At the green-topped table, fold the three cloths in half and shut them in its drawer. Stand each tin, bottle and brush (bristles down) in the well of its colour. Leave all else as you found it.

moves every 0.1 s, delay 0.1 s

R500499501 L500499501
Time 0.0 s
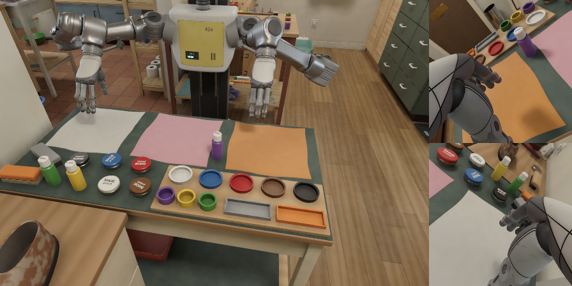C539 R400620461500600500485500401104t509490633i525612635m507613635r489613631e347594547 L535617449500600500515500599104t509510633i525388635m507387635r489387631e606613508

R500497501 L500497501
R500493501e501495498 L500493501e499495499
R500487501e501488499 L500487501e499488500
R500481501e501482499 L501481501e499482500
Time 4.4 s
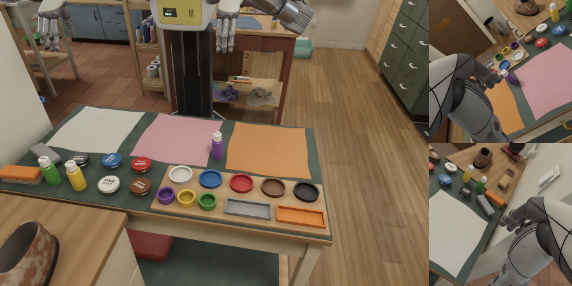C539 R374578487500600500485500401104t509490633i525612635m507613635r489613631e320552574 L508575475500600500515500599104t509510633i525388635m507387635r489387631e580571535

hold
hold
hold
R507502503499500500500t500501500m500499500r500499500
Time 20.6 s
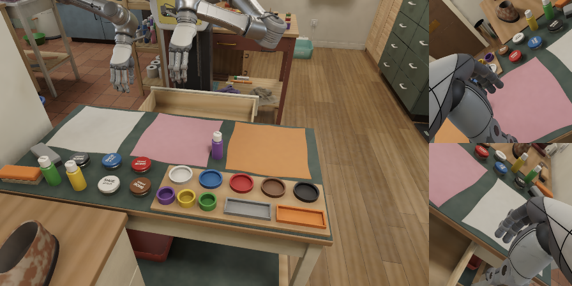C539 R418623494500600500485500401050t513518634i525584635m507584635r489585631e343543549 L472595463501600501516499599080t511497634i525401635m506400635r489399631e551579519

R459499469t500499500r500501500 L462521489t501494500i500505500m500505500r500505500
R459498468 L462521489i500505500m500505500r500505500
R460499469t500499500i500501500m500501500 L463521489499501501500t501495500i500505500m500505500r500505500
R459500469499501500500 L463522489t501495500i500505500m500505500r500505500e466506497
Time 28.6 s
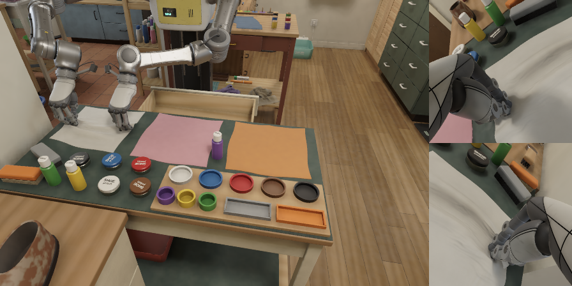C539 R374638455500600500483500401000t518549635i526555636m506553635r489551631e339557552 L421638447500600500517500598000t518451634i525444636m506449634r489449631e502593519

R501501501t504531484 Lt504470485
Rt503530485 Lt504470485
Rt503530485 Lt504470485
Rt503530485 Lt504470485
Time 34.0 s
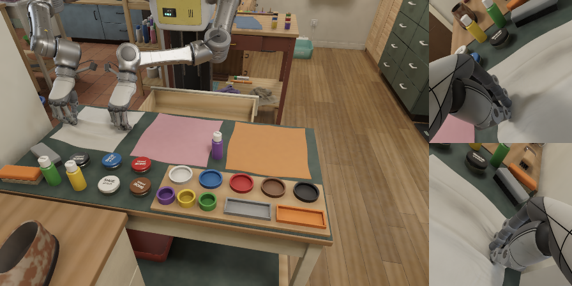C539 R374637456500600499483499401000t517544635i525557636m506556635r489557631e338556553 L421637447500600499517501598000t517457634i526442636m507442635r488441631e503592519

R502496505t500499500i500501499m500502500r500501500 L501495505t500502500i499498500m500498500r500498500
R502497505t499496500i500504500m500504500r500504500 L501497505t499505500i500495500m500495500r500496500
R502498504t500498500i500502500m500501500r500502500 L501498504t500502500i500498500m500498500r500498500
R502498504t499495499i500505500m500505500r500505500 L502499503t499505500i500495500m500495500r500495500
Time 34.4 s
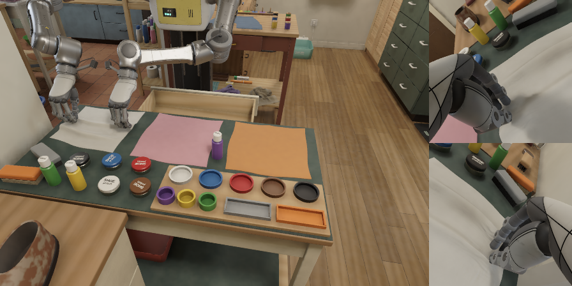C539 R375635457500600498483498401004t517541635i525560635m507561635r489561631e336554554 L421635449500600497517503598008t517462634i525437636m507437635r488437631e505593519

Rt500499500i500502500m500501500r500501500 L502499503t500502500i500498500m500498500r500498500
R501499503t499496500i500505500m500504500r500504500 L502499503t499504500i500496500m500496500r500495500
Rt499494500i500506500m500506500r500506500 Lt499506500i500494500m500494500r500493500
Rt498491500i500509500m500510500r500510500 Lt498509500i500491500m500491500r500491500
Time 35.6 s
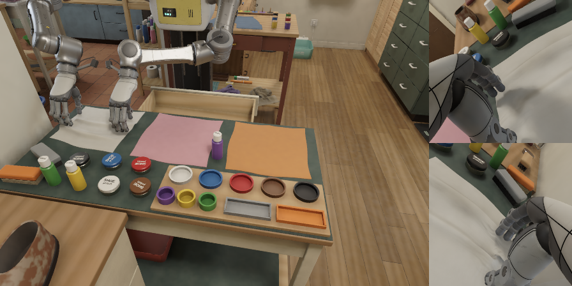C539 R375635458500600498483498401063t512511634i525590635m507591635r489591631e336554555 L422635450500600497517503598066t512491634i525408636m507408635r488407631e505593519

R501499502499501501500 L500500501
R499501503499502501500 L498501500500502501500
R498502503499503500500 L497503499499503501500
R499504504500504500500 L498505499499503500500e498498500
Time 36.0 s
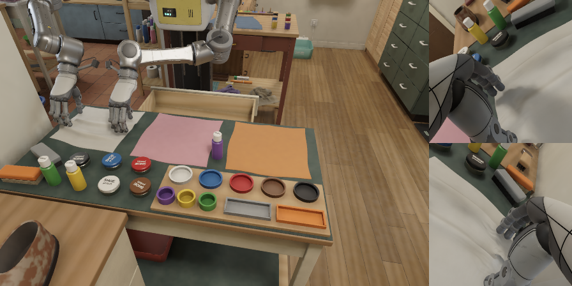C539 R374636459499600497482497402069t512508634i525593635m507593635r489593631e336554555 L421636450500600497518503598069t512492634i525407636m507407635r488406631e505593519

R500506503 L500506499500502500500
R501506502 L501505499
R501504501 L501504501
R501503501 L501503502
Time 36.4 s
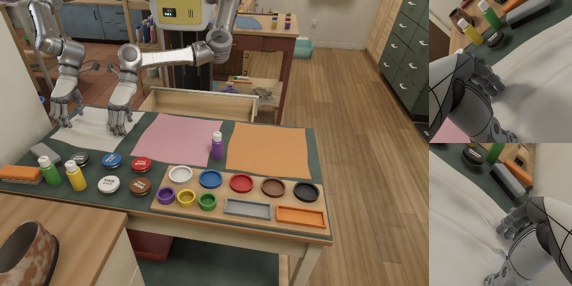C539 R374638459500600497478497402069t512508634i525593635m507593635r489593631e336555555 L420638449500600497521503598069t512492634i525407636m507407635r488406631e505593519

Lt500499499
R501503501 L501503501
R501503501t500500499
hold
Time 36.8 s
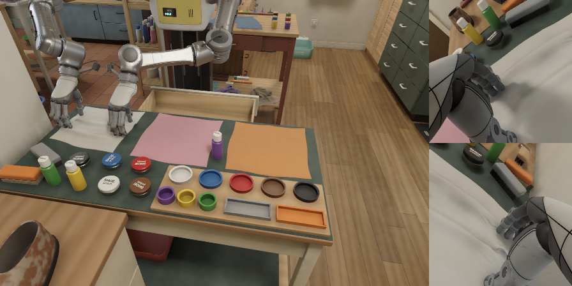C539 R374638459500600497478497402069t512508634i525593635m507593635r489593631e336555554 L420639449500600497521503598068t512491633i525407636m507407635r488406631e505593519

Ri500499500m500499500r500499500 Lt500498500m500501500r500501500
Rt500502500r500497500 Lr500503500
Rt501509501i500495500m500498500r500494500 Lt500492501i500503500m500502500r500506500
Rt501515500i500492500m500496500 Lt501487500i500506500m500503500
Rt501516500i499492500m500496500r500496500 Lt501484500i500507500m500504500
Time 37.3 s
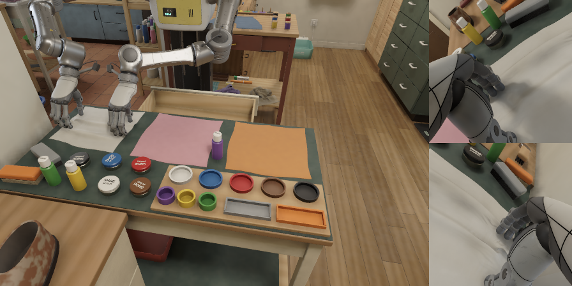C539 R374639460500600497478497402067t512509633i525592635m507592635r489590631e336555554 L420639449500600497521503598067t512491633i525407636m507408635r488409631e504593519

Rt502523497i499490499m500494499r500497500 Lt502476497i499510499m500506499r500502500
Rt502522497i499492499m500494499r500496500 Lt502475496i499511499m500508499r500504500
Rt501519497i500492499m500493499r500494500 Lt502478496i500510499m500508499r500506500
Rt500511499i500496500m500494500r500493500 Lt498511502i501496501m500500501r500501500
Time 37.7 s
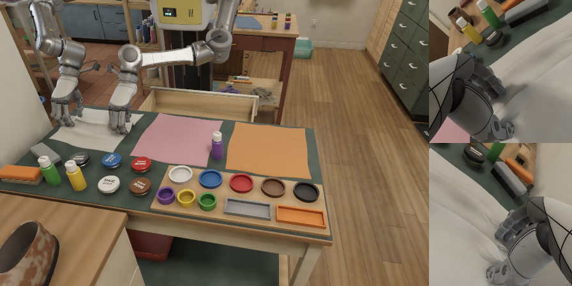C539 R374639460500600498478498402044t514522633i524580634m507585634r489585631e336556554 L420639449500600497521503598040t515473632i524419635m507415635r488414631e504593519

Rt500505500i501499500r500494500 Li501493501
Rt499502501r500495500 Li501491500m500496501
Rt499501501i500501501m500498501r500496500 L501502501500501500500t498515501i500496500
Rt499500501i500501501r500497500 Lt498514501i500500499m500499500
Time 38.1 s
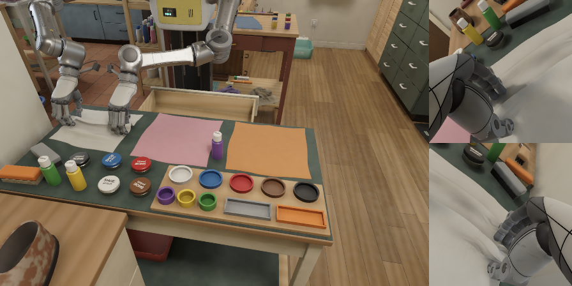C539 R374639460500600497478497402035t515527633i525576634m507579634r489578631e336555554 L420638449499600497521504598043t515474633i525414636m507415635r488415631e504593519

Rr500497500 Lt497515501i500502500
Rt500501500i500499500m500499500r500497500 Lt498510501i500501500m500501500r500501500
Rt499500500i500499500r500499500 Lt499504501i500503501m500503500r500502500
Rt499497500i500502500m500502500r500505500 Lt500498500i500502500m500501500r500505500
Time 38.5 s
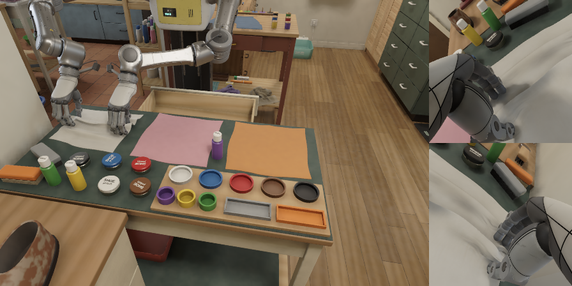C539 R374638459500600497478497402035t515526634i525577635m507578635r489573631e336555554 L420638449499600497522503597049t514479634i525415635m507414635r488415631e504593519

Rt499494500i500505500m500504500r500509500 Lt500493499i500504499m500502499
Rt499493500i500505500m500504500r500509500 Lt500503500i500501500m500501500r501500500
Rt499492500m500503500 Lt499504500r500498500
Rt499491501 Lt499505500
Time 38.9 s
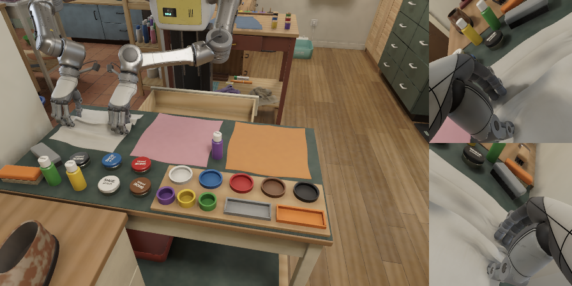C539 R374638459500600497478497402040t514525633i525581635m507581635r489581631e336555554 L420638449500600497522503597044t514477634i525418635m507417635r489419631e505593519

Rt498491501i500501500 Lt499505501
Rt499494501i500499500m500499500r500499500 Lt499504501i500501500m500501500r500501500
Rt499498501m500499500r500496500 Lt500502501r500503500
Rt500503500i500497500m500498500r500494500 Lt500495499i500505499m500503499r500506500
Rt500507499i500495499m500497499r500495500 Lt501488498i499508499m500504499
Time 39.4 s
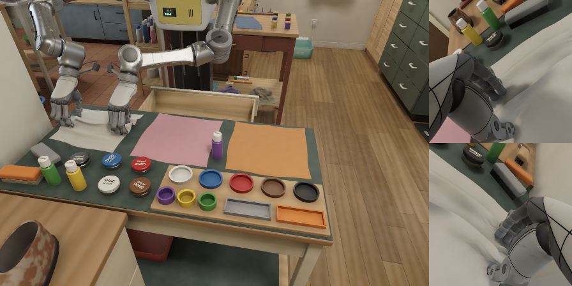C539 R374638459500600497478497402041t514524633i525581635m507582635r489582631e336555554 L420638449499600497522503597044t514478634i525418636m507418635r488418631e505593519

Rt500508499i500494499m500497499r500496500 Lt501486497i499509498m500505499r500504500
Rt501514497i500492499m500495499 Lt501481496i499509498m500505499
Rt501514497r500498500 Lt501485497i500507499m500505500r500503500
Rt501512498m500496500r500498500 Lt499498500i500501500m500503500r500504500
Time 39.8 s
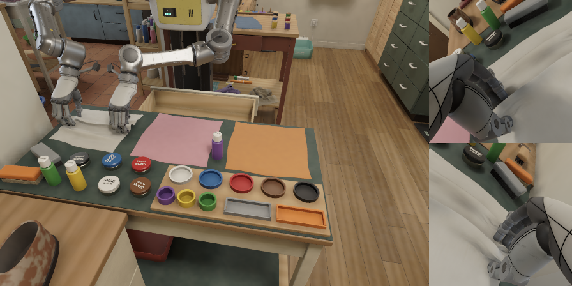C539 R374639460500600497478497402032t515528633i525574634m507578634r489576631e336555554 L420639449500600497522503597025t516466632i524428634m507423634r489424631e505594519

Rt500505499r500497500 Lt498506503i501498502m500502501r500505500
Rt499498501r500496500 Lt498508503m500502501r500504500
Rt498496502i500501501r500496500 Lt498506502r500503500
Rt498495502r500498500 Li500498500r500501500
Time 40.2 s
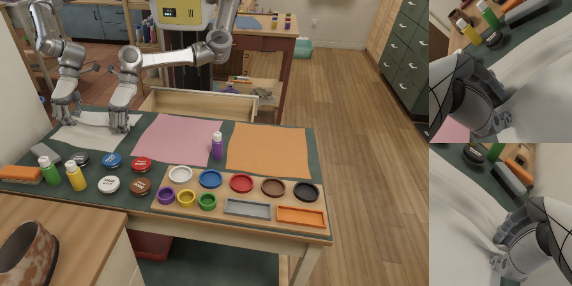C539 R374639459499600497478497402019t517538631i525571634m507575634r489573631e336556554 L420639449499600496522504597020t516464632i525429635m507425635r489429631e505593519

Rt498493502i500502501m500499501r500502500 Lt499507501i500497500m500501500r500497500
Rt498490502i500503501m500500501r500504500 Lt498508501i500497500r500495500
Rt498489502r500504500 Lt498509501m499500500r500495500
Rt498488502i500503500 Lt498509501i500499500
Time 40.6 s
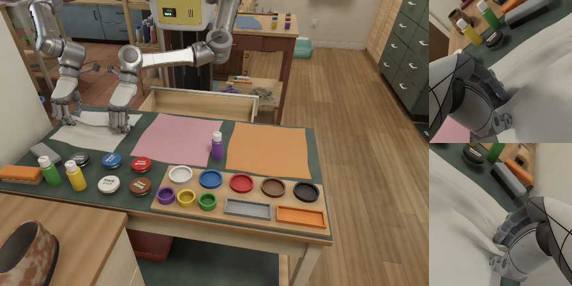C539 R374639459499600497478497402021t516536632i524572635m507574635r489573631e336555554 L420639449499600496522504597024t516466633i525427635m507425635r489427631e505593519

Rt498488502 Lt498509502
Rt498487502i501502500 Lt498510502
Rt498487502m500501500 Lt498510502m501500500
Rt498486502 Lt498511502
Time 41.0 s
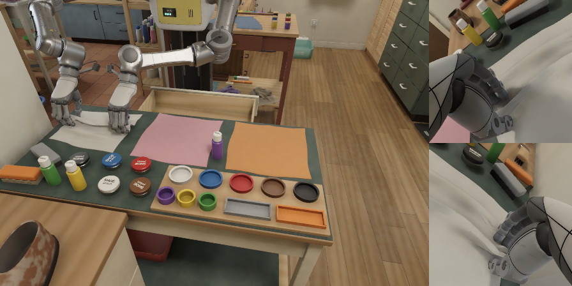C539 R374639459500600497478497402027t516532633i525575635m507574635r489575631e336555554 L420639449499600496522504597027t515469633i525426635m506425635r489425631e505593519

Ri500499500 Lt498512502
Rt498486502 Lt498512502
Lt498512502
Rt498486501 Lt498512502
Rt498487501 Lt498513501
Rt498487501 Lt498513501
hold
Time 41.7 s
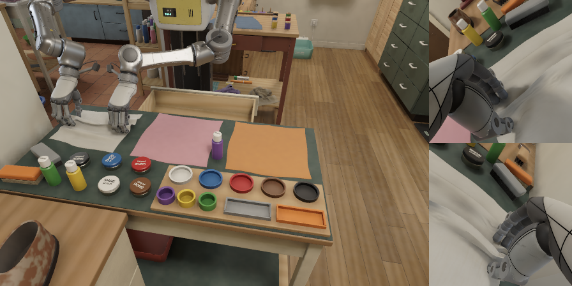C539 R374638459500600497478497402033t515526634i525574635m507575635r489575631e336555554 L420638449499600497522504597031t515472634i525426635m507425635r489425631e505593519

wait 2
R501503503501499502500 L501503502500501498500
R502503502502498504500 L501503502500502496500
R502503502502497505500t498490501 L501503502500503495500
R502503502502496505500t498488501i500503500m500503500r500503500 L501503502500504495500t498514501i500497500m500497500r500497500
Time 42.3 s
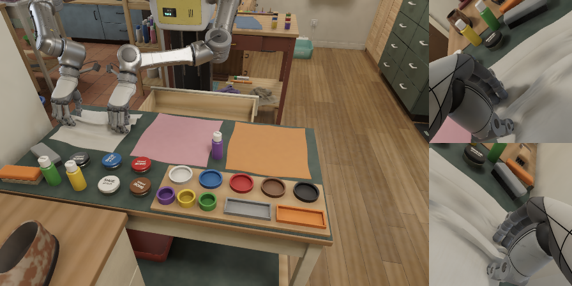C539 R374638459497600498480498402034t514525634i525574635m507575635r489575631e337555554 L420638449502600497523503597032t515474634i525426635m507425635r489425631e504592519

Rt498487501i500504500r500504500 Lt497515501i500496500
Ri500503500r500503500
Rt497484500i500506500m500504500r500504500 Lt497516500i500494500m500496500r500496500
R500503502t497484500 L502503501r500496500
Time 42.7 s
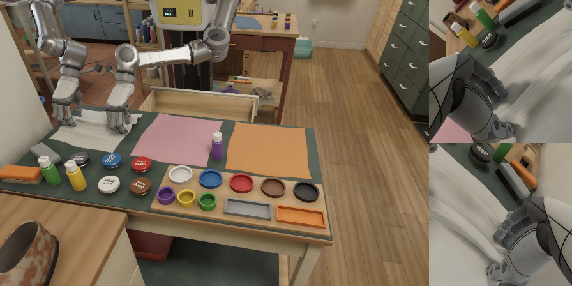C539 R374638459493600500483499401038t514523634i525577635m507578635r489578631e338555552 L420638449506600497527501596040t514478634i525422635m507422635r488422631e502591519

Rt497485500i499505500r500503500 Li500497500
Rt498487500i499504500m500501500r500502500 Lt498511500i500497501m499497500r500497500
R500502502t498486499i499506500m500503500r500504500 Lt498512500i500495501m499496500r500497500
Ri500506500m500503500 Li500494501m500497500r500497500
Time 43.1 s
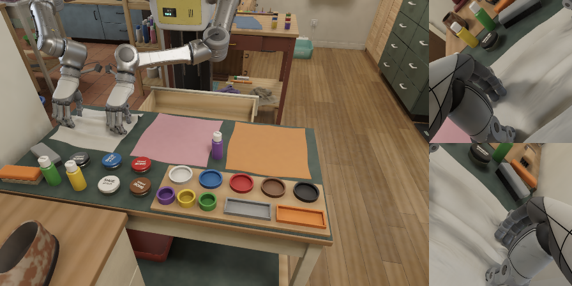C539 R374639459493600500483499401048t513517634i525582635m507581635r489582632e338555552 L420638449506600497527501596049t513484634i525419635m507419635r488418631e502591519

L503503501t499509499
R500502501t500503500i501500500m500498500r500498500 Li501494500
Rt501518500i500493500m500495500r500494500 Lt500499499i500501500m500501500r500503500
Rt503530497i499487499m500492499r500494500 Lt501489500i500505500m500502500r500506500
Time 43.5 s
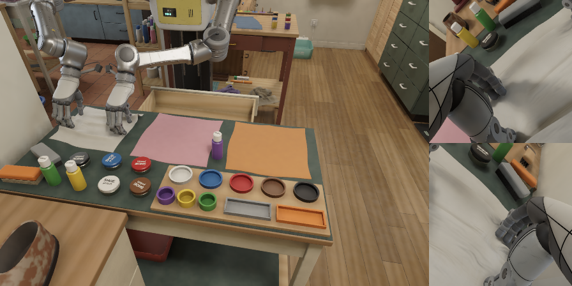C539 R374639459493600499483498401062t511507633i524585635m507584635r489585631e338555553 L420638449506600497527502596058t512490634i525417635m507416635r488415631e502591519

R500502500t503536494i499484497m500492498 Lt502481499i499509499m500504499r500507500
Rt502528495i499490498m500495498 Lt501480498i499510498m500504499r500504500
Rt499508498i501500500m500501500r500502500 Lt500491499i500506499m500501500r500499500
Rt496485503i501510502m500509501r500506500 L502502500t499499500i500495501m500496501r500493500
